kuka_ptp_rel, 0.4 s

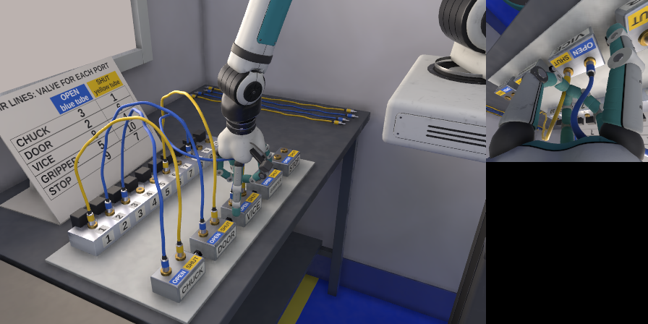R joints -30 39 121 -35 24 59, 459 164 945, 12 -20 -97, 99 7 10, 0, tips 0 -9 133, 90 -29 145, 5 3 130, -5 8 131, -89 -29 145. Torso joints 841. Base. Camera 54 900 1442, 42 -77 -47, -88 -47 -1

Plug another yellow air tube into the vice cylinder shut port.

PTP_REL {A1 -0.09, A2 1.28, A3 -0.40, A4 -1.20, A5 -0.68, A6 1.39}
